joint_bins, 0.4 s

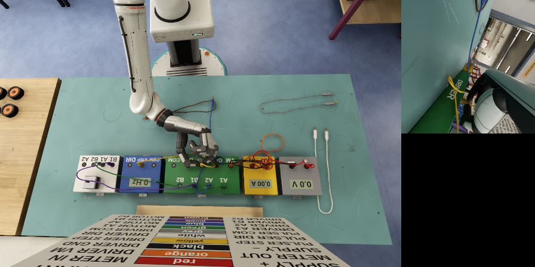R joints 10 42 101 -50 -72 -25, 814 82 75, 95 16 -27, -17 99 1, 2, tips 24 50 154, 25 84 157, 9 61 102, -14 57 94, -30 54 83. Torso joints 495. Base. Camera 933 100 774, -32 -2 -95, 8 100 -5

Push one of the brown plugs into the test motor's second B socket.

128 124 129 126 129 131 3 128 128 128 128 128 128 128 128 129 128 128 128 128 128 128 128 128 128 128
